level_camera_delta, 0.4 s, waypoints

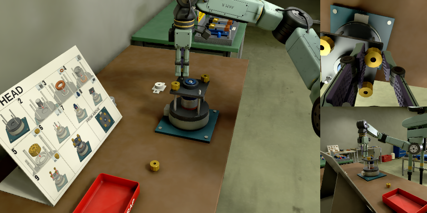R 72 455 927, 0 100 0, 14 0 99, 26. Base. Camera 643, 0 55 84, 100 1 0

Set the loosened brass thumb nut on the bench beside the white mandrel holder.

R487482511500516500490 B500500500
